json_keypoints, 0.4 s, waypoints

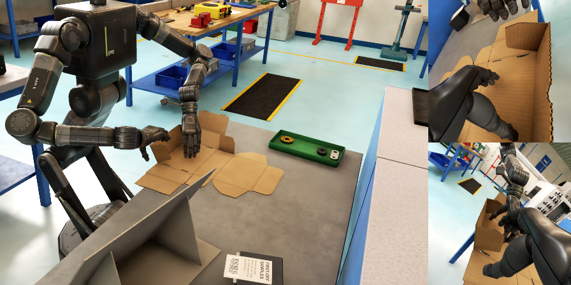R 328 -155 94, 1 47 -88, 1 88 47, 81, tips 15 -1 124, 21 94 125, 4 95 125, -12 97 122, -28 97 106. L 376 14 27, 2 -3 -100, -54 84 -4, 96, tips 14 12 123, 21 -106 124, 4 -103 126, -13 -107 121, -28 -103 103. Base. Camera 983 -1222 776, -33 83 -46, 91 40 8
{"right": {"points": [326.4, -210.8, 200.1, 327.2, -199.5, 70.4, 328.6, -110.3, 117.4], "thumb": [15.3, -0.9, 124.2], "index": [20.9, 94.4, 125.0], "middle": [4.5, 95.5, 124.9], "ring": [-12.5, 96.5, 121.7], "little": [-28.1, 96.7, 106.2]}, "left": {"points": [373.8, 17.1, 147.4, 344.7, 62.3, 25.4, 407.5, -35.2, 29.6], "thumb": [14.2, 11.6, 123.1], "index": [21.0, -105.8, 124.2], "middle": [4.2, -102.5, 125.9], "ring": [-12.7, -107.0, 121.5], "little": [-27.7, -102.5, 103.3]}, "base": [0.0, 0.0, 0.000]}

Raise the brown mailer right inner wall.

{"right": {"points": [326.3, -257.0, 164.5, 326.2, -271.8, 35.4, 327.9, -175.9, 63.0], "thumb": [15.2, -0.3, 124.3], "index": [20.9, 93.9, 125.0], "middle": [4.5, 94.2, 124.9], "ring": [-12.5, 95.0, 121.6], "little": [-27.1, 93.6, 107.5]}, "left": {"points": [363.8, 16.7, 121.9, 334.3, 60.9, -0.2, 399.2, -34.5, 4.1], "thumb": [14.7, 11.8, 123.3], "index": [21.0, -105.9, 124.4], "middle": [4.2, -106.5, 124.9], "ring": [-12.7, -106.3, 121.5], "little": [-27.7, -104.7, 102.3]}, "base": [-0.1, 0.1, 0.000]}
